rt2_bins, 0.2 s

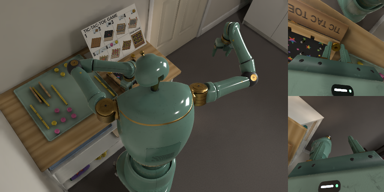R 405 -509 204, 0 0 -100, -17 -99 0, 75. L 354 79 59, 0 0 -100, -67 74 0, 27. Base. Camera -499 257 1386, 50 -17 -85, -23 -97 5

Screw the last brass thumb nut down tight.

0 128 128 128 128 128 128 81 128 128 128 128 129 112 201 128 128 128
